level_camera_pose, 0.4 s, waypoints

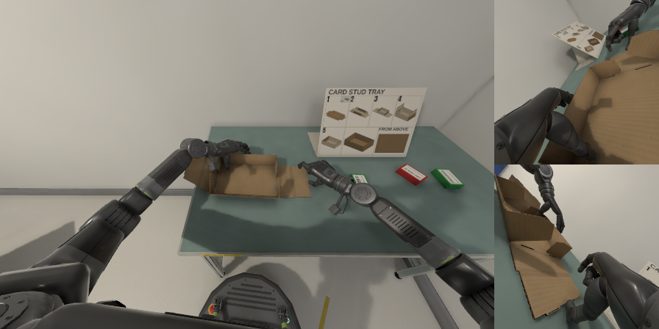R 236 542 423, -28 80 54, -56 -59 58, 40, tips 14 9 117, 15 85 118, 6 44 74, -10 40 66, -22 39 59. L -44 536 502, 29 94 19, -79 34 -51, 96, tips 16 12 123, 21 -107 124, 4 -106 125, -13 -107 121, -28 -104 102. Base. Head 6 46. Camera 571, -1 75 67, 100 1 0
R559636356472580554444441558040t500500500i500500500m500500500r500500500l500500500 L489634375529594519421534449096t500500500i500500500m500500500r500500500l500500500 B500500500 E500500

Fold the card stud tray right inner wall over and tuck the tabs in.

R557636356472580553444441558041t500498500r500500499l501499501 L489638375531593520421536450096t493501498i501502501
